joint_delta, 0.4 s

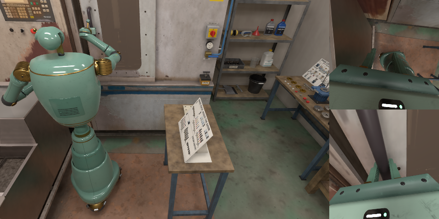R joints 77 19 -51 100 32 -107 88, 630 -152 1471, 98 -20 -8, -20 -98 0, 27. L joints 11 42 -38 138 69 -118 78, 321 185 1037, 32 -10 -94, -31 -95 -1, 46. Torso joints 500. Base. Camera -1281 -349 1991, 77 -20 -61, -22 -97 3

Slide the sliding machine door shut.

R509459487474488502503490 L494508507500498514490500
